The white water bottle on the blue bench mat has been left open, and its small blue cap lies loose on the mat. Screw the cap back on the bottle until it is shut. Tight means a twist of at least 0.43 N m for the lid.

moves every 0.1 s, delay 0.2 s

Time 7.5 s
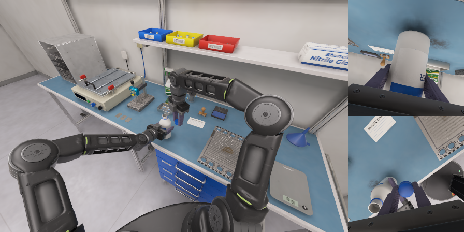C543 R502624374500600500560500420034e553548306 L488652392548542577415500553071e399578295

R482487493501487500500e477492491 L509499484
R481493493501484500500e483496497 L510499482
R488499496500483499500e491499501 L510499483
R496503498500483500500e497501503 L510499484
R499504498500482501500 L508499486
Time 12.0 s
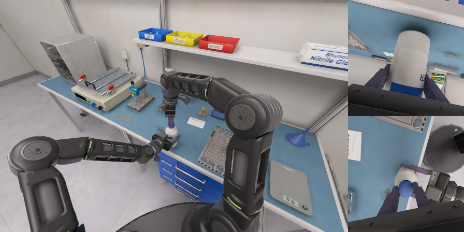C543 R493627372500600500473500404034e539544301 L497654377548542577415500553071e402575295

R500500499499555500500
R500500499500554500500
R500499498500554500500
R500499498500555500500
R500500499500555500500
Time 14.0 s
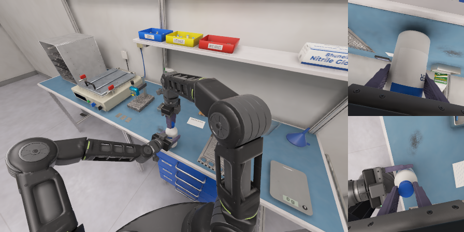C543 R493628371500600500556500583035e527541296 L497654377551542575417500556071e401576295

R501500499500511499500
hold
hold
hold
hold
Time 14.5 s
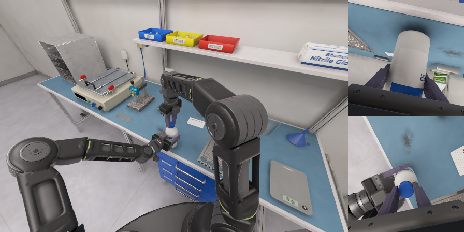C543 R493628371500600500568500573034e526541295 L497654377551542576417500556071e401576295

R501500498500504500514
R501500498500504500511
hold
R500499499
hold
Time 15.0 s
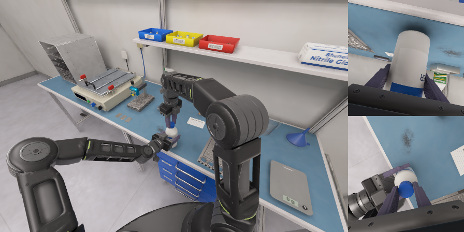C543 R494628371500600500570500572043e527541295 L496653377548542577415500553071e402575295

hold
R500493499500500500522
R500482498
R503476490
R509478477
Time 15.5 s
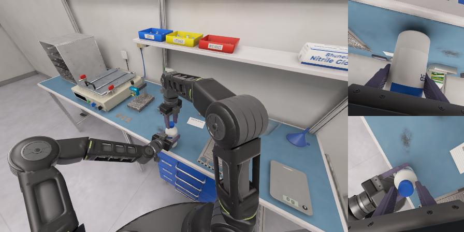C543 R493626371500600500571500571045e527541295 L497653377548542577415500553071e402575295

R512484470 L498498502
R512490470 L494498508
R510495475 L489498517
R507497481 L484497525
R504498488 L481497530
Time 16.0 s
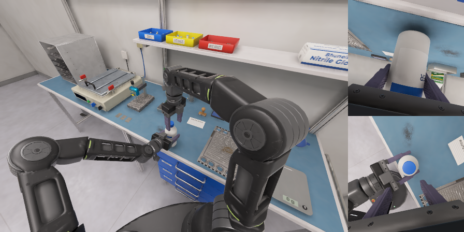C543 R498617359499600500571500571070e540537285 L495653380548542577415500553071e401576295

R502499494 L478497533500500500500
L478497534
L479497533
L481501529
L485506522
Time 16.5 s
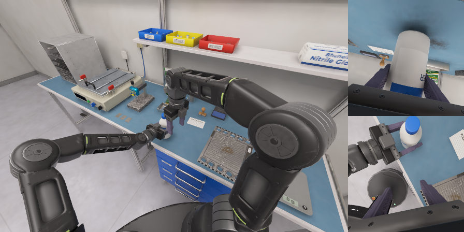C543 R499617355500600500571500571070e543536283 L484653398549542577415501553071e399580296

L490509514
L495510506
L499507501
L500502499500500501500
hold
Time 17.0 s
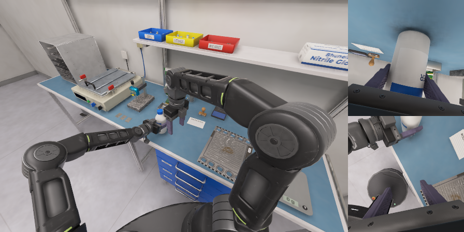C543 R499617355500600500571500571070e543536283 L479657408548542577415500553071e398587299

hold
L500499499500500500500
hold
hold
hold
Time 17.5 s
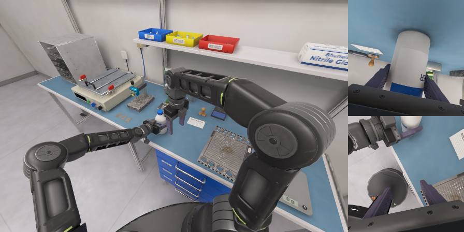C543 R499617355500600500571500571070e543536283 L479657408548542577415500553071e398587299

L500498499
hold
hold
hold
L500498499500500500514
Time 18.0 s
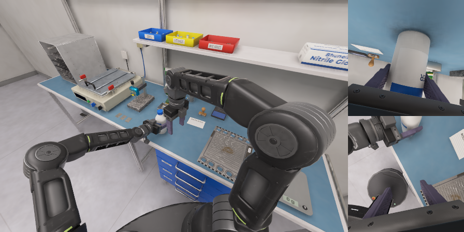C543 R499617355500600500571500571070e543536283 L479657408548542577415500553071e398587299

L500499499500500500511
hold
hold
hold
hold
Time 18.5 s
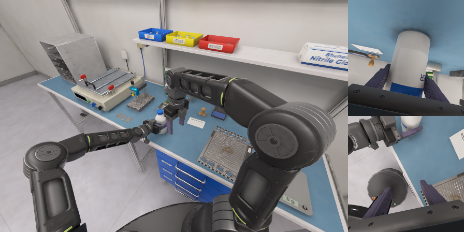C543 R499617355500600500571500571070e543536283 L479657408548542577415500553075e398587299

L500500499500500500528
L497497493
L491493484
L485487474
L480482466
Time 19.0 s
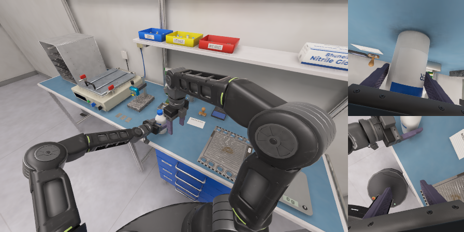C543 R499617355500600500571500571070e543536283 L478657406548542577415500553083e396585296

L479480464499500500500
L480480466
L484484471
L487488477
L493492486
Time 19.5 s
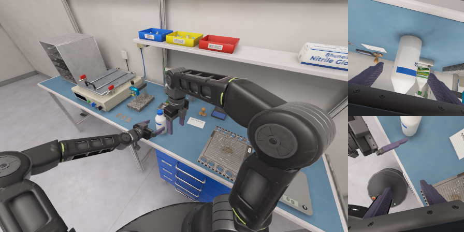C543 R499617355500600500571500571070e543536284 L466647389548543577415500553110e387574279

L498496494
hold
hold
hold
hold
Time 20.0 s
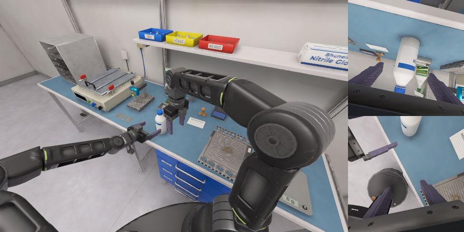C543 R499617355500600500571500571070e543536284 L464645384548543577415501553110e385572275

hold
hold
hold
hold
hold
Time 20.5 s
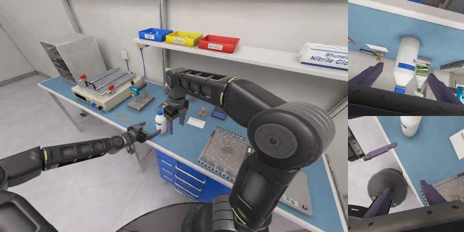C543 R499617355500600500571500571070e543536283 L464645384548543576415501553110e385573275

hold
hold
hold
hold
hold
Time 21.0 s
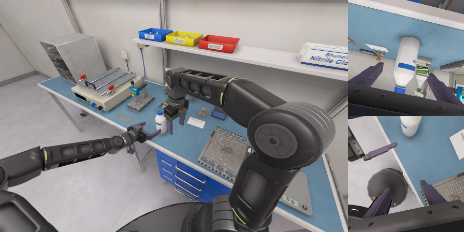C543 R499617355500600500571500571070e543536283 L464645384548543576415501553110e385573275

done
